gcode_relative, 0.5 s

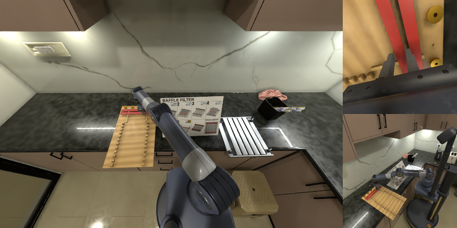R 633 387 32, 0 0 -100, 100 3 0, 27. Base. Head 0 52. Camera 17 155 786, 62 0 -78, 0 -100 0

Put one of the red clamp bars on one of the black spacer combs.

G91 G1 X0.1 Y-0.5 Z-1.3 A0.0 B0.0 C0.0 S0.1
